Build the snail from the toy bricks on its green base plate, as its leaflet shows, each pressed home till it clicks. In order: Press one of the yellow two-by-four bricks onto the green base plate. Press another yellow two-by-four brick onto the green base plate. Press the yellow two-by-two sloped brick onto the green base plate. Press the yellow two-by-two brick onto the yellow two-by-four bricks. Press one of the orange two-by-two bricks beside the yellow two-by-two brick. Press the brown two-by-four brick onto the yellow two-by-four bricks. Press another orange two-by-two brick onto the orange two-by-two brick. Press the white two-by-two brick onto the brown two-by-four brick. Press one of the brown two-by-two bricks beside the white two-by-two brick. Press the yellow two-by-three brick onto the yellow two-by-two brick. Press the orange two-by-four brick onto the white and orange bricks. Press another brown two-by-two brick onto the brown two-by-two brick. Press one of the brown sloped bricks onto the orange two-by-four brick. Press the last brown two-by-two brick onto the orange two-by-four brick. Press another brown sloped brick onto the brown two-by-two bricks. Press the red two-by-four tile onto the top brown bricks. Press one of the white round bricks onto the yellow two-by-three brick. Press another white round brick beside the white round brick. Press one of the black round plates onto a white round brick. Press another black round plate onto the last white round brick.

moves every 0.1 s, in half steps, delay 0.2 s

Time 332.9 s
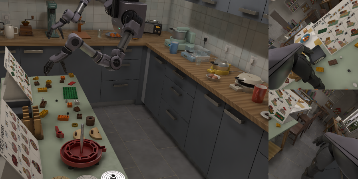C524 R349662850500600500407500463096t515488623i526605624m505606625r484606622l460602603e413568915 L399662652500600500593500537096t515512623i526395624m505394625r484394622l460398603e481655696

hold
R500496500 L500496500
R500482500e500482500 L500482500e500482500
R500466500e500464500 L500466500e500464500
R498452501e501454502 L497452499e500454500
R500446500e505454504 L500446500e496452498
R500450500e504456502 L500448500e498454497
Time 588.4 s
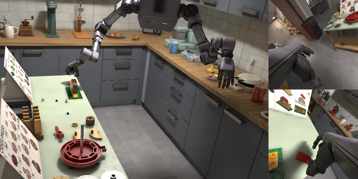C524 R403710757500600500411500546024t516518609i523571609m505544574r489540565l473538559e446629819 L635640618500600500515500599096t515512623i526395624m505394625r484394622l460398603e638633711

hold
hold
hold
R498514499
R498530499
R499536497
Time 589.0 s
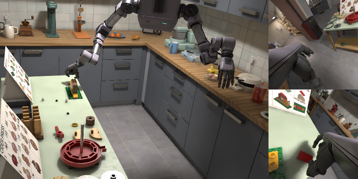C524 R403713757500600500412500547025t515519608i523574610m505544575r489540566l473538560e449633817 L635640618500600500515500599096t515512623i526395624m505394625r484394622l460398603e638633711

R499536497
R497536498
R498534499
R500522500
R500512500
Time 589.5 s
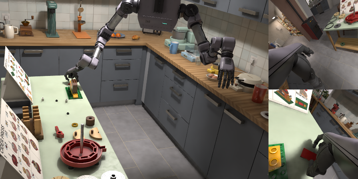C524 R402721756500600501412500547025t515519608i523574610m505544575r489540566l473538560e455639813 L635640618500600500515500599096t515512623i526395624m505394625r484394622l460398603e638633711

hold
hold
hold
Rt500505500i499497500
Rt500506500i499495500
hold
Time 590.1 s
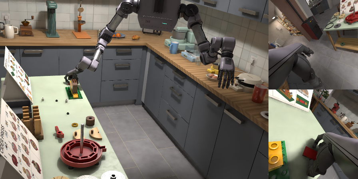C524 R402724756500600500412500547025t515519608i523574610m505544575r489540566l473538560e457640811 L635640618500600500515500599096t515512623i526395624m505394625r484394622l460398603e638633711

Ri499495500
Ri499495500
Ri499495500
Ri500499500
Ri500499499m500500499r500500499l500500499
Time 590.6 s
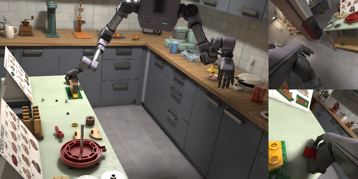C524 R402724756500600500412500547016t515524608i523566610m505544575r489540566l473538560e457640811 L635640618500600500515500599096t515512623i526395624m505394625r484394622l460398603e638633711

Rt501501499i500498498m500500497r500500497l500500497
Rt501503499i500496499
Rm500500497r500500497
Rm500500497r500500497l500500498
R502502501m500500497l500500498
Rm500500497r500500497
Rm500500497r500501498l500501498
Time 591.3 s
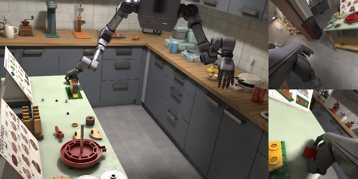C524 R402724756500600500412500547015t516525608i523565609m505544571r489540562l473538556e457640811 L635640618500600500515500599096t515512623i526395624m505394625r484394622l460398603e638633711

hold
hold
R500476500498496499500
R499448497498490499500
R497422494500482500500
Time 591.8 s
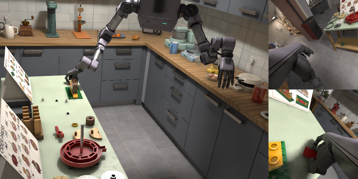C524 R402724756500600500412500547015t516525608i523566610m505544567r488541559l473539554e457640811 L635640618500600500515500599096t515512623i526395624m505394625r484394622l460398603e638633711

R501412487500476500500
R509410473500470500500
R514414460501470498500
R520430442501470498500
R522444427500470500500
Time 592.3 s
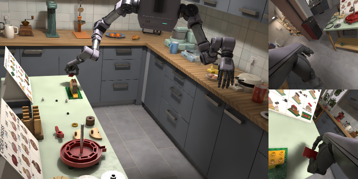C524 R403703752499600500404499529015t516525608i523566610m505544567r488541559l473539554e444626820 L635640618500600500515500599096t515512623i526395624m505394625r484394622l460398603e638633711

R526464416500470500500
R526480408500470500500
R525492406500470500500
R524500407500470500500
R522502415500472500500
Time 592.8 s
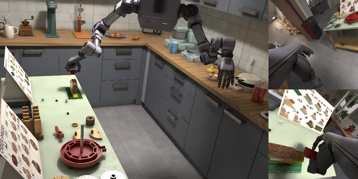C524 R409692731500600500400500502015t516525608i523566610m505544567r488541559l473539554e443629814 L635640618500600500515500599096t515512623i526395624m505394625r484394622l460398603e638633711

R522502423500476500500
R518506441498482499500
R513510461498486499500
R505510484
R501510494
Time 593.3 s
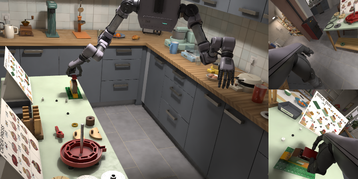C524 R414693712501600500402501481015t516525608i523566610m505544567r488541559l473539554e456645798 L635640618500600500515500599096t515512623i526395624m505394625r484394622l460398603e638633711

R500506500499500502500
hold
Rt499502499r500501499
hold
hold
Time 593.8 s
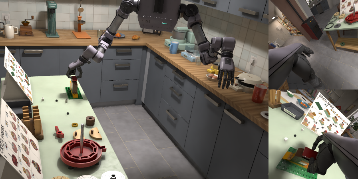C524 R415695711500600500402500479015t516525608i523566610m505544567r488541559l473539554e459646797 L635640618500600500515500599096t515512623i526395624m505394625r484394622l460398603e638633711

R499508502500502500500
R499514502
R499516502
R500512500
R500508500
